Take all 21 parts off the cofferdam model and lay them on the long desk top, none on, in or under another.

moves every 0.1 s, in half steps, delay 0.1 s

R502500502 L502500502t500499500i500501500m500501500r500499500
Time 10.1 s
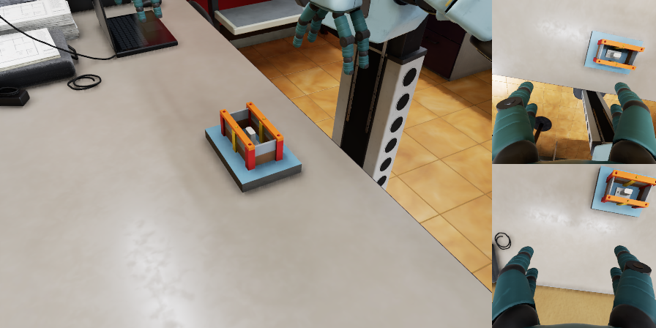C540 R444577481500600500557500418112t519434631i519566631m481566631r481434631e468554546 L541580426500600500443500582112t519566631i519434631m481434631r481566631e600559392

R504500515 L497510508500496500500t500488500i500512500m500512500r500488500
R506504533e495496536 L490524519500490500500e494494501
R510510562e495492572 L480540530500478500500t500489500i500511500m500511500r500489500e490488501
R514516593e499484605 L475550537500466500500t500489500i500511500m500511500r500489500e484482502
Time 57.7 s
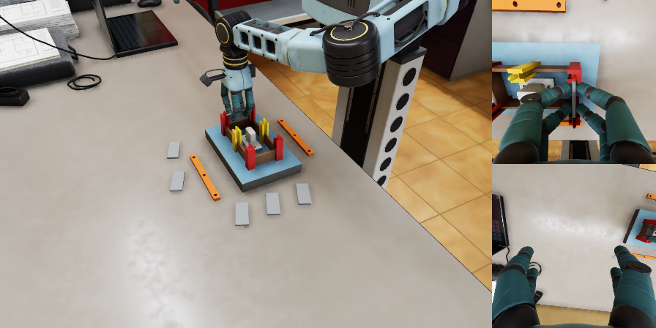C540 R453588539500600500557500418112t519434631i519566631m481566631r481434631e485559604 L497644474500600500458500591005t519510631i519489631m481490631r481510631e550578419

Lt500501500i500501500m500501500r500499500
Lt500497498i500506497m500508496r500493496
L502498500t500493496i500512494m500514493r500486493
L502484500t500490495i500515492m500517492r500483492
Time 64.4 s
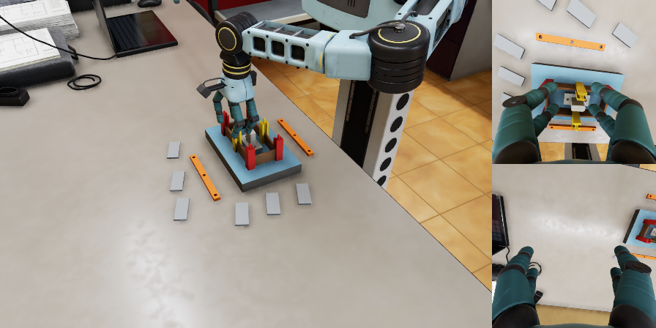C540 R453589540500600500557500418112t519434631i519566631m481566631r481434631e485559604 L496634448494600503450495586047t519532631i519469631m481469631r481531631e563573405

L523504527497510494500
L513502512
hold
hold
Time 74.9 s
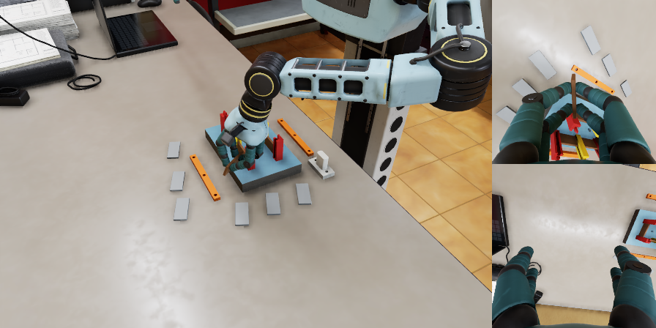C540 R453588539500600500557500418112t519434631i519566631m481566631r481434631e485559604 L495639418469595509420469551001t519508631i519491631m481493631r481509631e586576395

L464540451513458522500
L464542453511458522500
L465546455511460522500
L467550457511460522500
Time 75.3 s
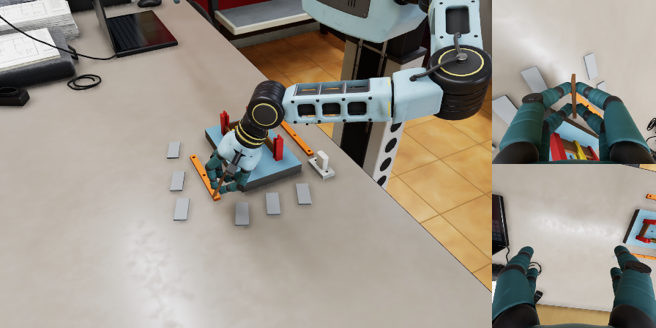C540 R454588539500600500557500418112t519434631i519566631m481566631r481434631e485559604 L488646409456589507415455527001t519508631i519491631m481493631r481509631e587581396

L473554462511460522500
L478558469510464519500
L486554482506476515500
L493544491503486508500
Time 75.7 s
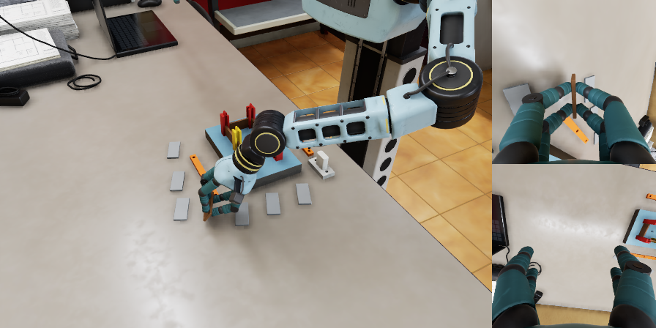C540 R454588539500600500557500418112t519434631i519566631m481566631r481434631e485559604 L482656402445583502417445504001t519508631i519491631m481493631r481509631e586586398

L498528498
hold
Lt500490496i500516492r500483491
hold
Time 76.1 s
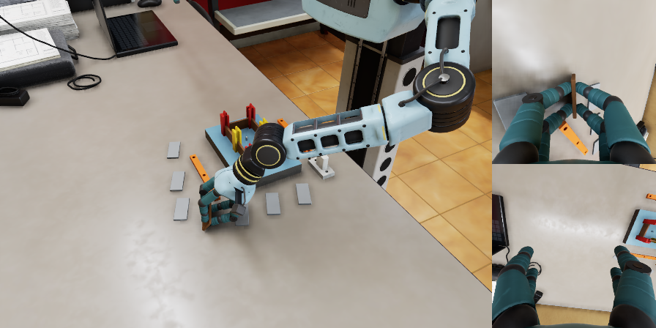C540 R453588539500600500557500418112t519434631i519566631m481566631r481434631e485559604 L481660402443582500418443500001t519508631i519491631m481493631r481509631e585590400

hold
L504498501t500495498i500508496m500508496r500492496
L506498501t500500499i500499500m500501500r500501500
L510496501t500502500i500498500m500498500r500502500
L516492500t500504500i500496500m500496500r500504500
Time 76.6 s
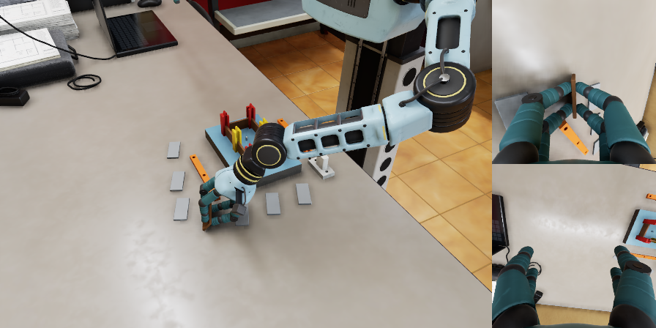C540 R453588539500600500557500418112t519434631i519566631m481566631r481434631e485559604 L482660402443582500418443501002t519508631i519490631m481492631r481510631e586590399

L524484501t500508500i500492500m500490500r500507500
L528472502500502500500t500508500r500507500
L522444503498508498500t500505500i500496500m500494500r500504500
L511418505497516494500r500501500
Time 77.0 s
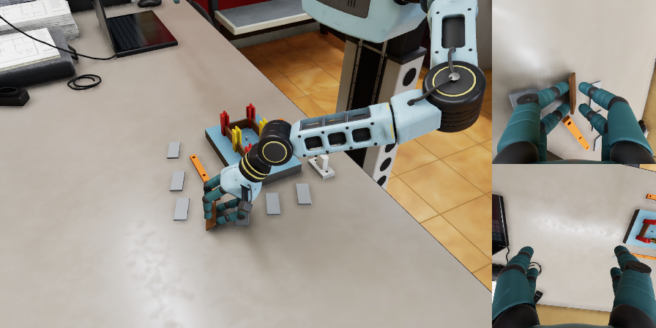C540 R453588539500600500557500418112t519434631i519566631m481566631r481434631e485559604 L485658402443582500418443501016t519516631i519484631m481485632r481516631e589588398

L507406521494526487500
L505406539490534483500
L508422562486540480500
L512438580487542478500e462464499
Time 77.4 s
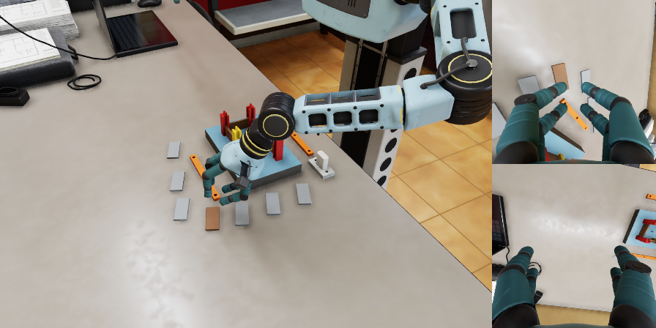C540 R454588539500600500557500418112t519434631i519566631m481566631r481434631e485559604 L487643405448585504416448514019t519517631i519482631m481482631r481517631e591582396

L514458593487542478500
L516472599487542478500
L515482603487544478500
L515486605487544478500
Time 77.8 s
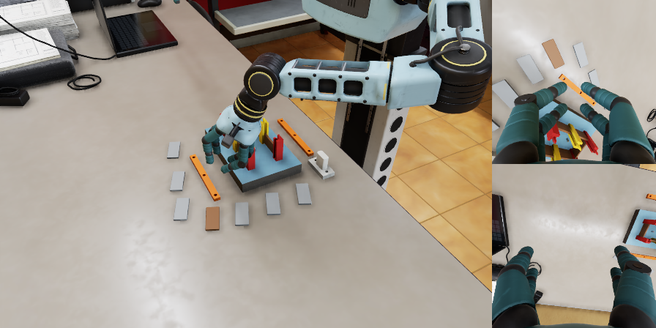C540 R454588539500600500557500418112t519434631i519566631m481566631r481434631e485559604 L489635420460591507417461538019t519517631i519482631m481482631r481517631e585577396

L517490605489542478500
L515490605489542478500
L517494605489542478500
L517498605487542478500
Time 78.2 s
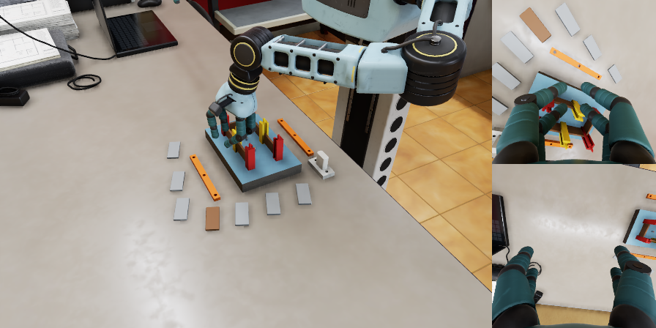C540 R453588539500600500557500418112t519434631i519566631m481566631r481434631e485559604 L492633438475596509425475562019t519517631i519482631m481482631r481517631e574575399

L517502603486542480500
L515504603486542480500
L515508601488540480500
L516508597488538480500
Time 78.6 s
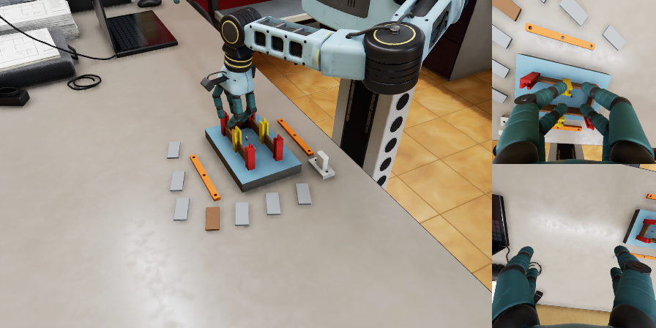C540 R453588539500600500557500418112t519434631i519566631m481566631r481434631e485559604 L494634456489599505442490580019t519517631i519482631m481482631r481517631e561574407

L516508583492528485500
L512506564495518491500
L509504537
L506502517
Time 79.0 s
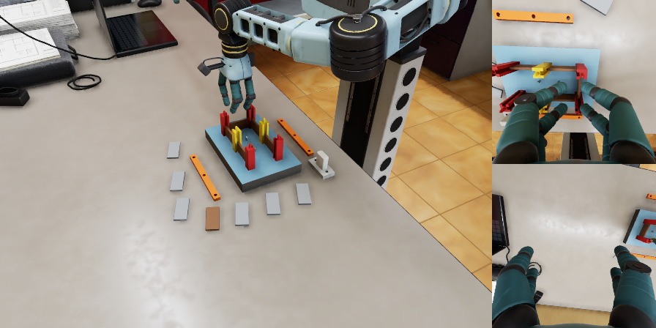C540 R453589540500600500557500418112t519434631i519566631m481566631r481434631e485559604 L497635472500600500457500590019t519517631i519482631m481482631r481517631e550574417

hold
hold
hold
L502546498t500495500i500505500m500506500r500495500
